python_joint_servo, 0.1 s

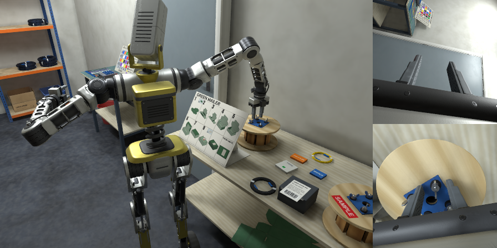R joints 32 128 -96 97 134 -38 120, 61 -633 946, 1 0 -100, 9 -100 0, 43. L joints -52 57 47 120 -26 20 5, 418 394 1129, 91 -41 0, 0 0 100, 50. Torso joints 478. Base. Camera -1119 223 1620, 84 -29 -46, -34 -94 -2
right.servo_j([0.562, 2.228, -1.679, 1.693, 2.330, -0.671, 2.096])
right.gripper.move(0.043)
left.servo_j([-0.915, 0.996, 0.827, 2.092, -0.453, 0.348, 0.081])
left.gripper.move(0.050)
torso.move(0.478)
base.move(0.000, 0.000, 0.000)

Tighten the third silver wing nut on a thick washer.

right.servo_j([0.664, 2.234, -1.697, 1.693, 2.209, -0.728, 1.715])
